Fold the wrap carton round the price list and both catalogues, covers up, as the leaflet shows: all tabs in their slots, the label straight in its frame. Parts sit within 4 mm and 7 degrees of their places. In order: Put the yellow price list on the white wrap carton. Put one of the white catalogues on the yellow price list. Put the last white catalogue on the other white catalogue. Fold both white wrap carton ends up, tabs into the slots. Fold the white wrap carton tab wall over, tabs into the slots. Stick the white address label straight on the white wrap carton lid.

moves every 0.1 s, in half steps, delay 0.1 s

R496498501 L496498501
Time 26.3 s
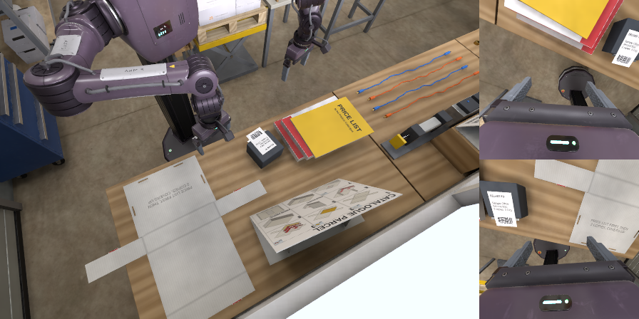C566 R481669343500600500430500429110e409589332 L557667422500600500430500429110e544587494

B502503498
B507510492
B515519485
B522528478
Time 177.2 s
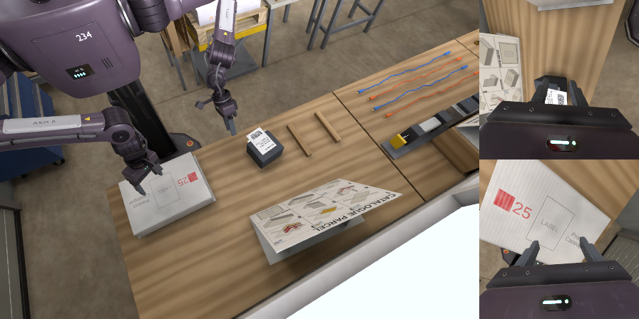C566 R424691312499598478453480414082e362592304 L495690366523586455461550577042e492612470

R512496489511530495500e505488505
R512494491511530495496
R514494490511530495500
R512496489512530497496
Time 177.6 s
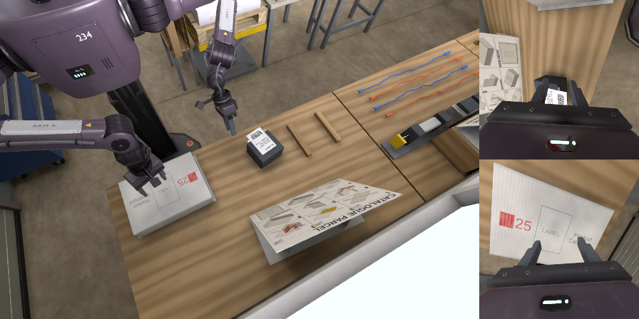C566 R427690310498599486434489426074e363591304 L495690366523586455461550577042e491613470

R512494489512530497500
R512494491511530495496
R512494491509528496500
R510496491508522498496
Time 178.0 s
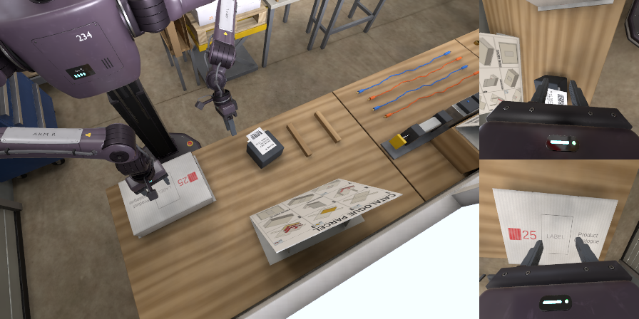C566 R431689307499600496418497443066e362594303 L495690366523586455461550577042e491613470

R507498496506516499500
R502498500503510497496
R498498500
R496498501500500500496
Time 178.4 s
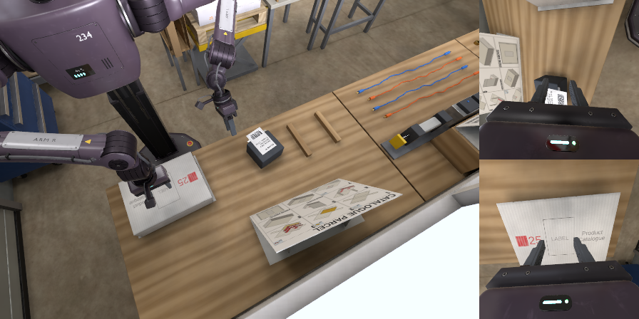C566 R433689306500600501411500454058e363596303 L495690366523586455461550577042e491613470

hold
R498498500500500500496
hold
R496500501500500500496
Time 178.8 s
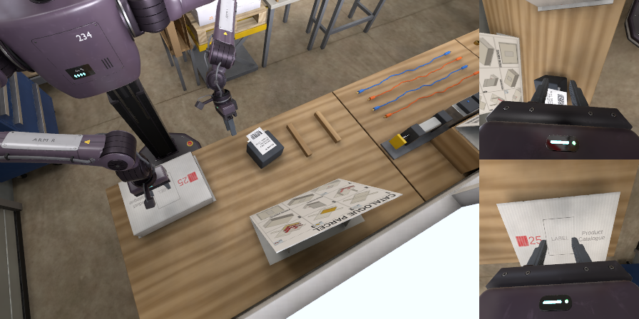C566 R433689306500600501411500455050e363596303 L495690366523586455461550577042e491613470

R496500501
R496498501500500498496
hold
R498498500500500500496 L496498501500500500497
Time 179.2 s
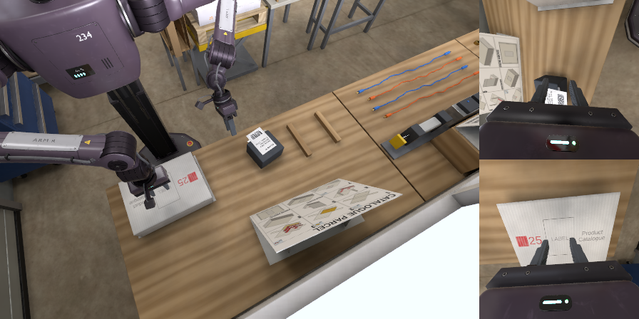C566 R433689306500600501411501455042e362596303 L495690366523586455461550577042e491613470

L499500502498500499500
L502500508493498496500
L505500513488496493500
L506498517485496491500
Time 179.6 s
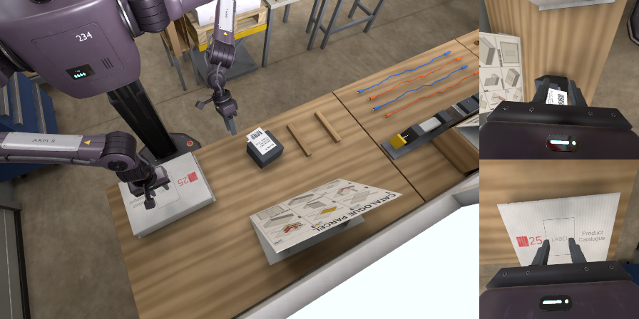C566 R433689305500600501411501455038e363596303 L496690366524585453461553576039e489613472

L506498517483496490500e456490540
R496498501500500500497 L509500518483496488500e463476532
L509502518483496488500e471472526
L509500518481494488496e479470515
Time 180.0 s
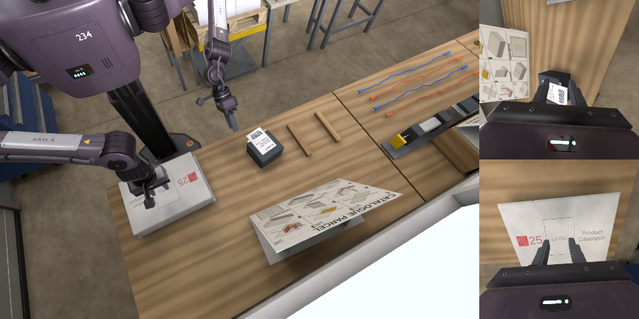C566 R433689306500600501411501455038e363596303 L498691370532577445463564567039e479611482

Re505494503 L511498518481494488500e491472506
L511498518481494488495e502478501
L511500520481494488500e513482493
L511500520483494488500e521488485
